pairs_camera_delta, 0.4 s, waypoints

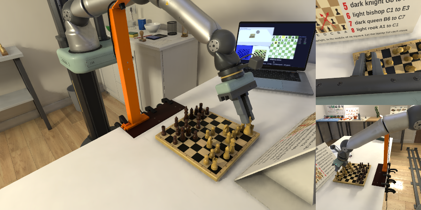R 256 37 555, 36 93 7, -82 35 -45, 13. Camera 1169, -7 -85 -53

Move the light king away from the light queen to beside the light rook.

position x=+1 y=+6 z=+4 rotation rx=+0.0 ry=+0.1 rz=+0.0 grip=-2
